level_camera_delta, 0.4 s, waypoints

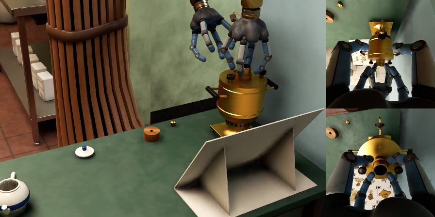R 298 627 1447, 1 100 0, 91 -1 -40, 62, tips 0 -41 178, 40 0 179, 0 41 179, -41 0 179. L 221 640 1620, 29 68 -67, 45 53 72, 95, tips 0 57 179, 57 0 178, 0 -57 179, -57 0 179. Base. Camera 908, 1 48 88, 100 -3 0

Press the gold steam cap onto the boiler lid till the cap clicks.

R499500500500500500491t500504500i495500500m500495500r505500500 L500500500t500500500i500500500m500499500r500500500
